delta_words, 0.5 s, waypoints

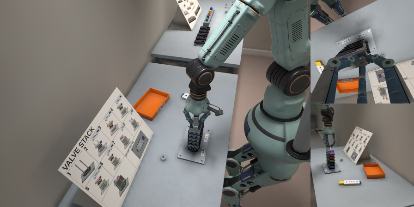R 122 705 622, 1 100 0, -94 1 -34, 21, tips 0 -19 146, 15 9 146, -17 10 146. Base. Camera 887, -4 68 73, 100 6 0

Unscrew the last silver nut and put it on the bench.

R right 0 tipnear 1 ccw 67 close 15t500513494i484489491m517491491
